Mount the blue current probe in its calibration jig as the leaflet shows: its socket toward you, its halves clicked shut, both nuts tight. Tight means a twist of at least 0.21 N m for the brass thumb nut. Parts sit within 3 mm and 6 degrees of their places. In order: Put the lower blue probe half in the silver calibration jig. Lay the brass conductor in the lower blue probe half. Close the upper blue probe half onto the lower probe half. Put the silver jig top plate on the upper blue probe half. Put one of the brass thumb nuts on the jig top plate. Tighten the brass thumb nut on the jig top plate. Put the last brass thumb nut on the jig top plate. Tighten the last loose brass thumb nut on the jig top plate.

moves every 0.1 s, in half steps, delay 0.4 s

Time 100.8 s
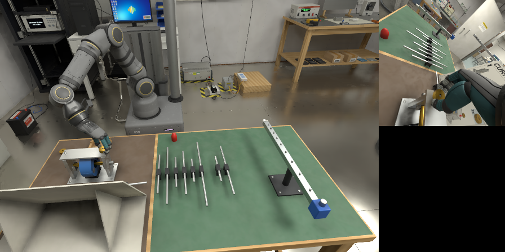C537 R421629389498600499581501441020t512524604i518555604m504557605e421553469

R498498498500606500500t501513496i499492498m500494498e582504520
R498496498500604500500t501510497i499494498m500495498
R498498498500608500500t501508498i500495499
R498498498500616502500t500507499
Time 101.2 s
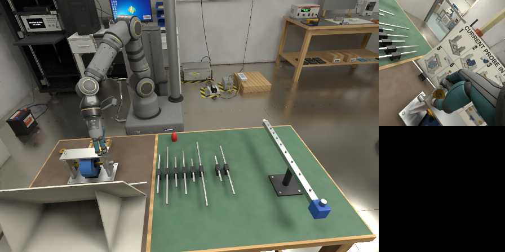C537 R421629389499600501506501400020t513524604i518556605m503557606e442548481

R497500497500622502500t501510497i499493498m501493497
R497500497500626500500t500509498m501494498
R497502497500626500500t500510497i499494498
R498500500500626500500t501512497i499493498m500494498
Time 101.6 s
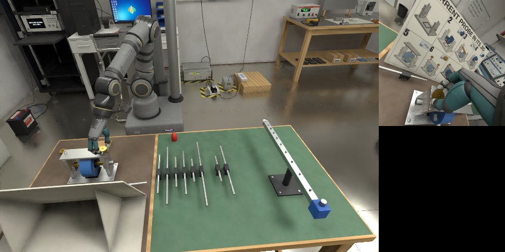C537 R421629389500600502450501414021t513523604i518557605m503557606e456550481

R498500500500626500500t501514496
R498500502500614500500t501507498i500497499m500497499
R498502502502592500500t500499500i501500500m501500500
R498500500502546500500i500501500m501501500
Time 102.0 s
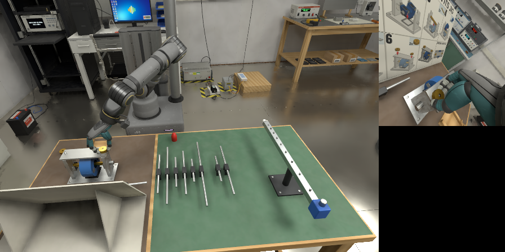C537 R421629389501600501401501485021t513522604i518556605m504556605e485572463

R500500500500488498500t500498500i500502500m500502500
R500500500500434498500t500498500i499503500m500502500
R502498500500398500500t500497500i500503500m500503500
R502498500500380500500t500495500i500505500m500505500
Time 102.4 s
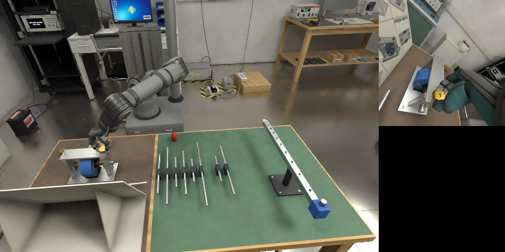C537 R421629389501600501409501541023t513521604i518557605m504557605e485582450

R500498500498374500500
R500498502498372500500
R500498502498374500500
R500500502500378502500
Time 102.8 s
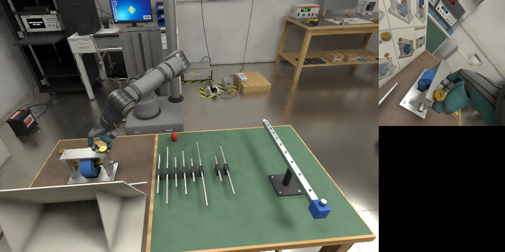C537 R421629389501600502400501491030t513518605i518561605m504561605e486574461

R500502500500386500500
R500504500500392500500
R498506502500398500500
R498506502500400500500
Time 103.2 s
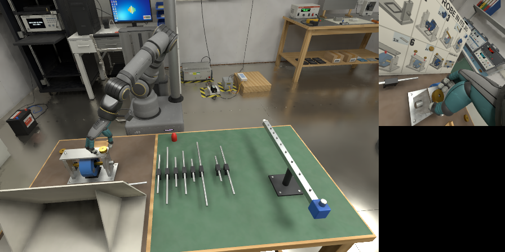C537 R421628389500600502437501422035t513515604i518563605m504563605e466554478

R498502500500396500500
R498498500500386500500
R498498500498378500500
R496498499498374500500
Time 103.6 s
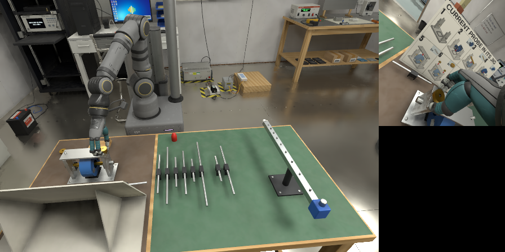C537 R421629389499600501490501401036t513515604i518563605m504564605e446548482

R496498499498372500500t500506500i500496501m500495500
R496500499500372500500
R496500501500386500500i500496500m500495500e423550434
R496500501500410500500t500501500i500496500
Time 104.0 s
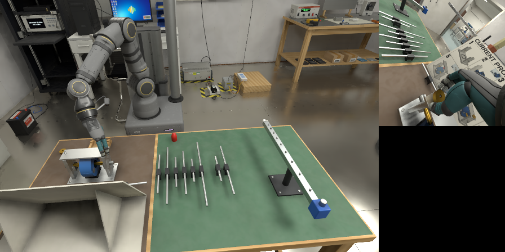C537 R421629389498600500566501425036t513515604i518563605m504564605e429550473

R496498499500440500500t500510498i500493498m500497499
Rt502523492i499485495m500494497
Rt503530487i499481493m500491496
R500498500500498500500t502528489i499483494
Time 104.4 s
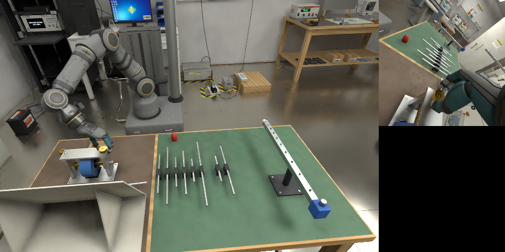C537 R421629389499600498598501481027t513520605i518559606m504558605e417557464

Rt502528489i499481493m500490497
Rt502526489
Rt502524491i499484495m501492498
R502498498500516500500t501519493i500488496m501494498
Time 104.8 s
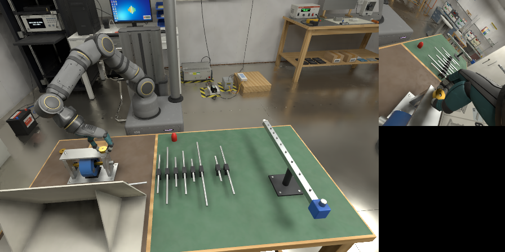C537 R421629389499600498600501500020t514524604i518556605m503557604e413561459

R502498498500544500500t501517495i500490497m501495498
R502498500500576500500t500514496i500491498m500496499
R502498500500604500500t500513496i499492498
R502498500500618500500t501512497i499493498m500497499
R502498498502626500500t501511497i499494498
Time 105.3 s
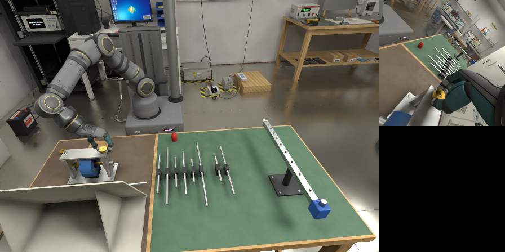C537 R421629389499600498600501495020t513523604i518556605m503556605e414559461

R500498498502626500500
R498498498500626500500
R498498498500620502500t502514497i499492498
R498496498500610502500t503516495i499490497m501495498e572496536
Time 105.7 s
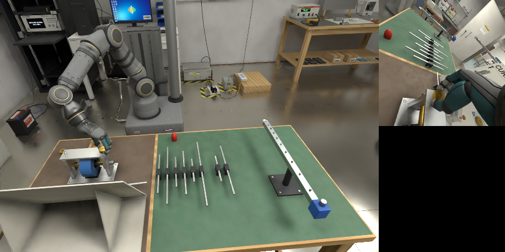C537 R421629389499600499583501444021t512522604i518555605m503556605e423553470

R498494498498602502500t502517495i499488497m501494498e578502517
R498494498498602500500t502516495e603512496
R498494498498606500500t501515496m500494498
R497496497500612500500t501514496i499489497e665562448
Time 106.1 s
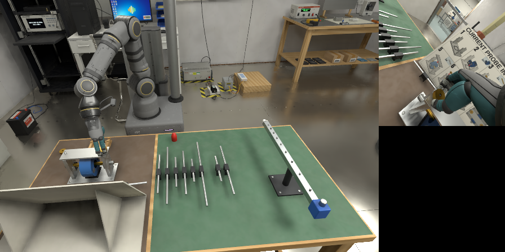C537 R421629389499600502510502400021t512523604i518556605m503557605e442548482

R497498497500620500500t501513496i499490497
R497500497500626500500t501512496i499491497m500496498
R496498499500628500500t502511497i500493498
R496498499500626500500t503511497m500497499
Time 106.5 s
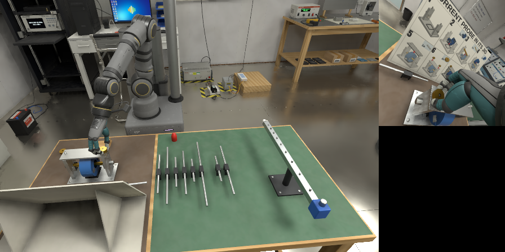C537 R421629389500600501447501415021t513523604i518556606m504557605e464553479

R496498499500626500500t504512497
R496500499502612500500t501506499i499497499m500498500
R496500501502590500500t500499500i499500500m500500499
R498500502500540500500t502499500i499502500m500501500
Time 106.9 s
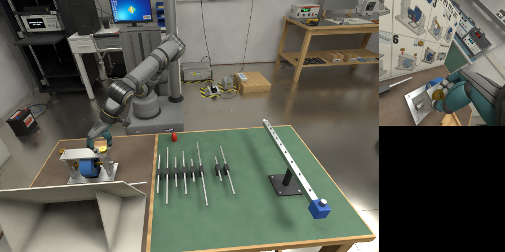C537 R421629389501600502405501468022t511522604i518556605m503557605e483568467

R500498500500482498500t502499500i500502500m500502500
R502498500498430498500t501498500i500503500m500503500
R502496500500400498500t500497500i500504500m500504500
R502498500500388500500t501495500i500505500m500504500
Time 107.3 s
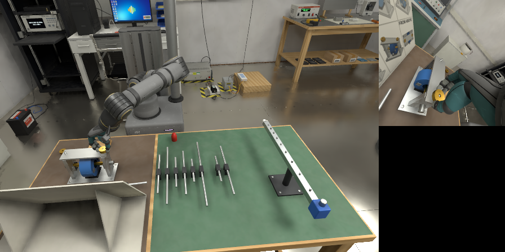C537 R421629389501600501409500541024t510520604i518556605m503557605e484583448

R500498500500382500500
R500500500498382500500
R500500502498382500500t501499500
R502500502498384502500
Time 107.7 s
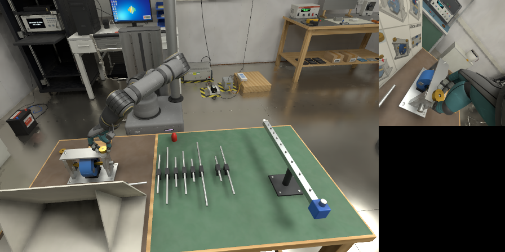C537 R421629389502600502400502500030t511518604i518560605m503561605e486574461

R500498502498386502500
R500502500500390500500t500505500i500495500m500496500
R498508500502398500500
R498510500502404500500t500505500i500495500m500496500
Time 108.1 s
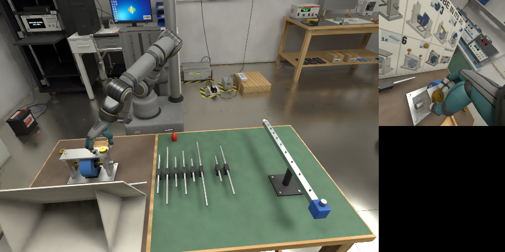C537 R421628389500600502426502432035t512515604i518563605m503563605e469555477

R498504500500416500500t500504500i500496500m500496500
R498498500498436500500t500504500m500496500
R498498500498486500500t501508498i499495498m500498499
R498498500500538500500t502519494i499487496m500495498
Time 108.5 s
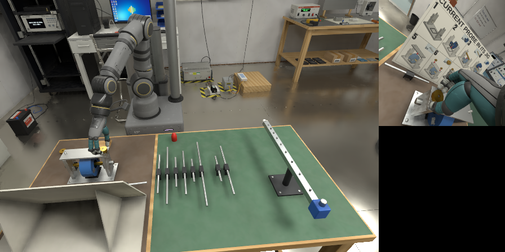C537 R421629389499600502485501401028t512519604i518559605m503560605e444548482

R500498498500576500500t503528488i499482493m500492496e554502516
R498496498500592500500t502519493i499487496m500493498
R499494496500604500500t504516495i499489497m501494498e615520489
R497494497500616500500t506517495
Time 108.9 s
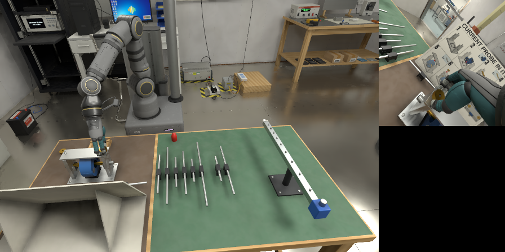C537 R421629389499600501517501401023t513522604i518556605m503557605e440548480

R494500499500616502500t507518494
R492504500502598502500t504515495i499491497
R494504501500566500500t503509498i499495499m500496499
Rt499501500i499500500m499500500
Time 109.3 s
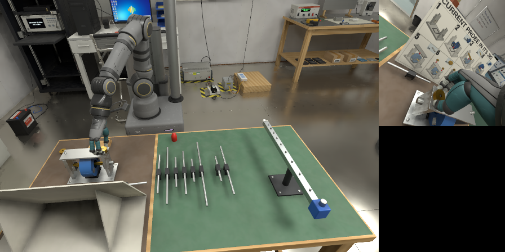C537 R422628389500600502457501410020t510524604i518554605m503558605e460551480

R495500505500508498500t498499500i500502500m500501500
R495500505500496500500t499499500i500503500m500502500
R498498502500494500500t499499500i500502500m500503501
R500498502t499499499i500502500m500504500
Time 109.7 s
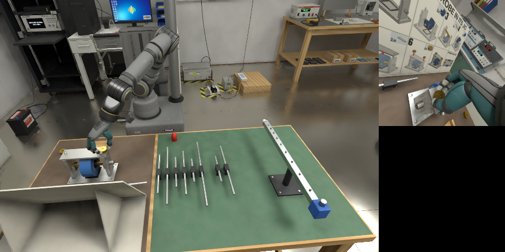C537 R422629388500600502418501443019t513524604i519553604m504558605e476561472

R500498500t499495500i500506500m500505500
Rt500494500m500502500
Ri499504500
Rt501498500
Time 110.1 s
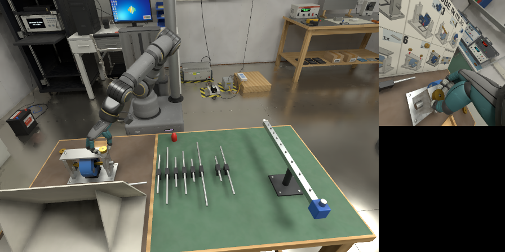C537 R421629389500600502417501445025t512521604i519557605m504560605e477561472

hold
hold
hold
R500500498
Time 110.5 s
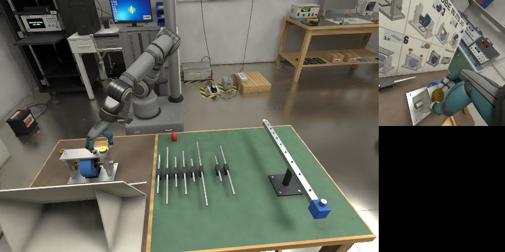C537 R421629389500600502417501444035t512516604i518563605m504564605e477561473

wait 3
R496500499t500505501i500496501m500495500
R496500501500504500500t500510501i500490501m500489500
R496500501t501505500i500497500m500498500
R498500500500508500500t502519495i500487497m500493498
R498500500500516500500t503530487i499481492m500490495
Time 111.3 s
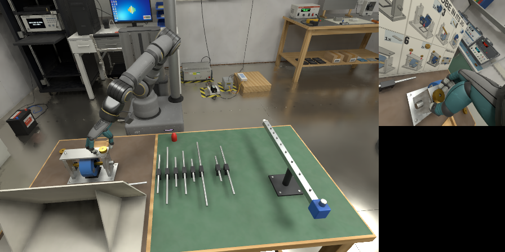C537 R421629389500600502417501444035t512515604i518563605m504563605e477561473

R498500500500526500500t503531486i499479492m500488495
R498498500500532500500t503527489i499482493m500490496
R496498501500536500500t505531486i499479492m501488496
R496498501500538500500t506533484i499478490m501487495
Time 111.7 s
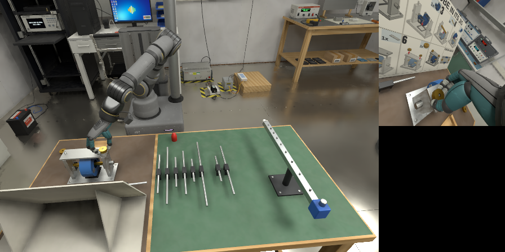C537 R421629389500600502414501449020t513523604i518556605m503557605e478562472

R496498501500540500500t507534483i498477490
R496498501500540500500t508532485i497480492m500488495
R496498499500538500500t508529487i494484494m500489496
R496498499502538498500t510526489i492488495
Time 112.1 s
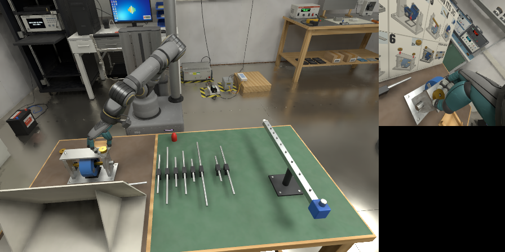C537 R421629389500600501406501465019t510524604i519555605m503556605e482566468

R497498503502540498500t512524491i496488495m501490496
R497500505500540500500t512522492i496489496
R497500503500538500500t513521493i497489496m501491497
R497498503500532500500t513520493
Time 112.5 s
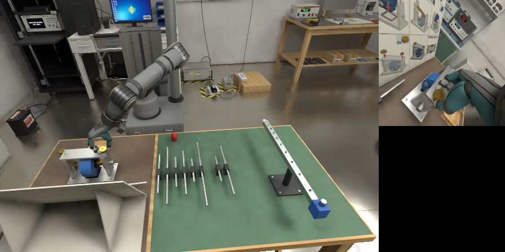C537 R421629388501600501401501488018t507524604i521553605m503557605e485572463

R498498502500524498500t512521493i498487496m500492497
R498500498500516500500t512523492i499485496
R498498498500514500500t512524491i499484495
R498498498500514500500
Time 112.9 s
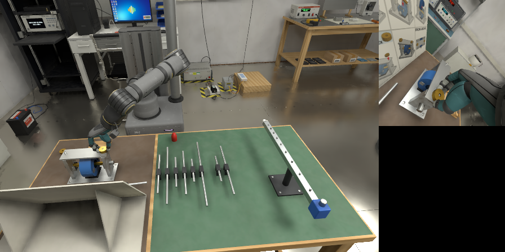C537 R421629389501600501401501514020t509523604i518556605m504555605e486578456

R498500498500514500500
R498500498500514500500
R498498498500514500500t514523491
R498500500500500500500
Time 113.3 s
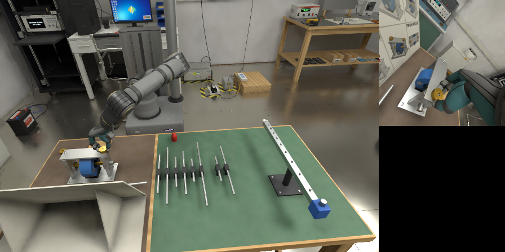C537 R421629389501600501403501523019t509524604i518556605m504555605e485579454

hold
hold
Rt513523491m499497499
hold
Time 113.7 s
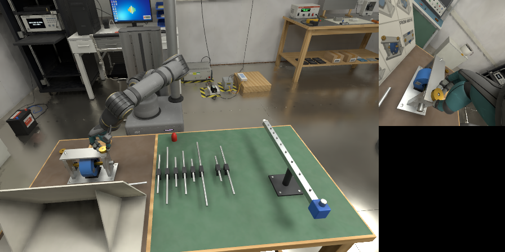C537 R421629390501600501405500530019t509524604i518556605m504554604e485580452

Rt512522492i499485495
Rt506511497i499492498m500499500
R497498493t499500500i500499500m501501500
R497496493t500499500i500501500
Rt501498500i500501500m501502500
R499496496t502498500i500502500m500502500
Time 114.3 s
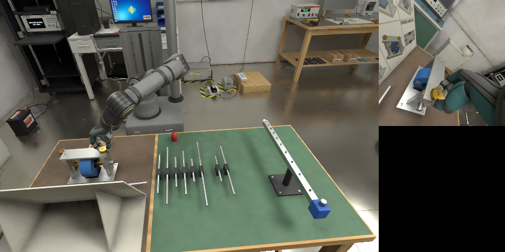C537 R421629390501600501404500528019t511524604i518557605m503553604e485580453

Rt502497500i500503500m500503500
Rt502491500i500509499m500510500
Rt502491500m500514500
Ri500506500m500509501
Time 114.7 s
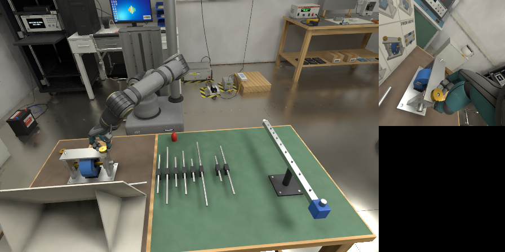C537 R421629389501600501404500528024t509521604i518559606m504555604e485580453

hold
Rt501499500
R498492502
R497480503
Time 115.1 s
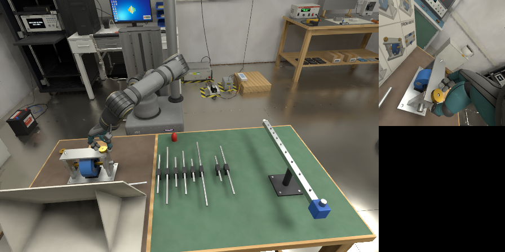C537 R421628389501600501404500528043t512512604i518567605m504568605e485580453

R496464518500494500500
R496452538500486500500
R489456561500476500500
R475468574500468500500
R453490572502462500500
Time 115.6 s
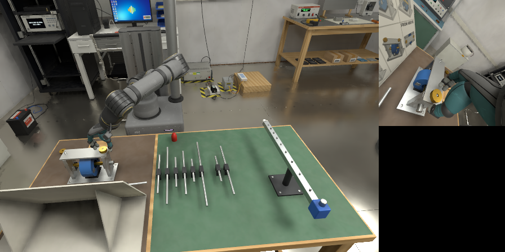C537 R421627389501600501404500528044t513511604i518568606m504568605e485579453

R430512558502460500500
R409530541502460500500
R397540532500462500500
R394544528500462500500
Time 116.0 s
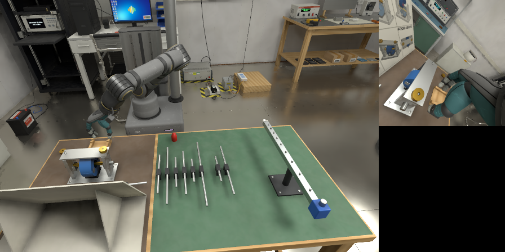C537 R418619401501600501401501512044t513511604i518568606m504568605e486571468

R392546525500460500500
R392544523500460500500
R390544525500460500500
R394540524500462502500
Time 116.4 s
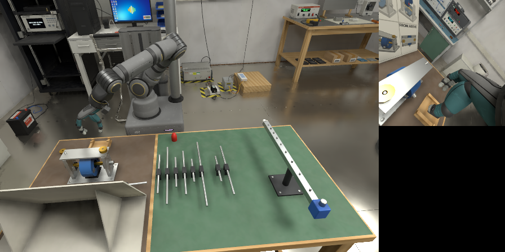C537 R404623408501600502401501489044t513511604i518568606m504568605e481565472

R403538524500466502500
R414536520500470502500
R433528514498478500500
R451518510498484502500
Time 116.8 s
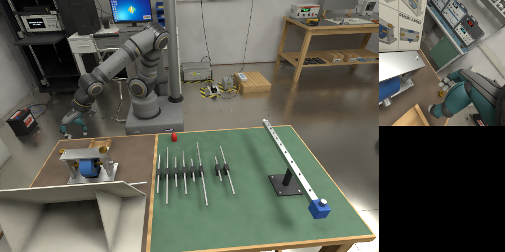C537 R382633413501600503408502462044t513511604i518568606m504568605e457552472

R466510505498488500500e476502489
R470512506500490500500e500508463
R473518510502492498500e514514438
R471518510500490500500e526524420
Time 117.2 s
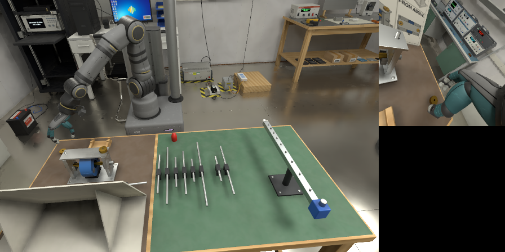C537 R369639417501600503415502447044t513511604i518568606m504568605e440549475

R475520509500492498500e537538396
R476516499498490502500e542556384
R483508492497492503500e532548413
Re516528456
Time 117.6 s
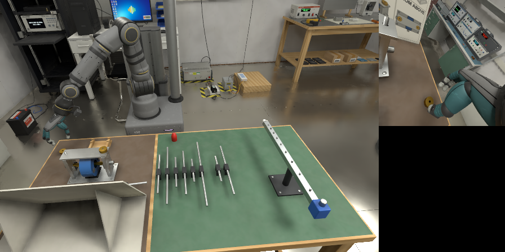C537 R363642419501600504419503441044t513511604i518568606m504568605e439551466

hold
hold
hold
R500510500t500501500i500499500m500499500e510520472
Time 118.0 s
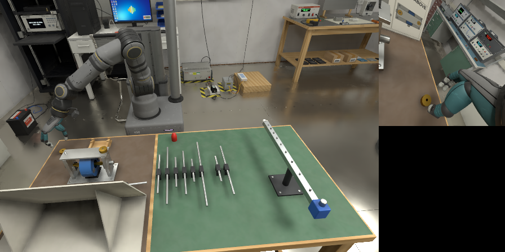C537 R359645419500600503423502437044t513511604i518568606m504568605e445559450

R500522500t500503500i500497500m500497500e524550438
R498536498500502500500t500505500m500498500e540606394
R498536498t501514499i500492499m500496499e548662375
R499528496500500502500t500503500i500497500m500498500e539668396
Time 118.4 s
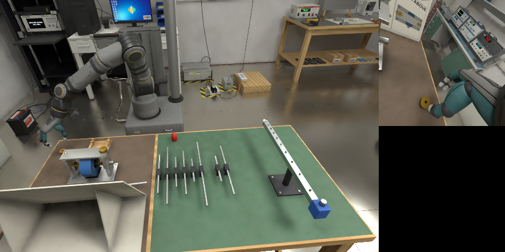C537 R359644419500600502423502437044t513511604i518568606m504568605e446560449

Rt500497500i500501500m500499500e521612443
Ri500503500
hold
hold
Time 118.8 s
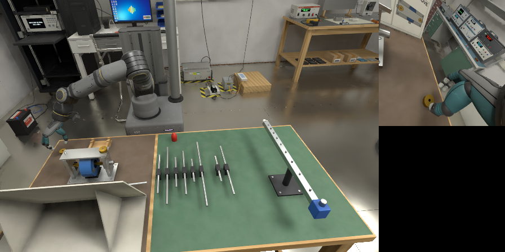C537 R359650419500600503422502437036t513516604i518564605m504565605e451576434

hold
R500502500500506500500t500505500i500495500m500495500
R502504502500512500500i500490500e509490506
R502506502500524500500t500505500i500495500m500495500e514486509
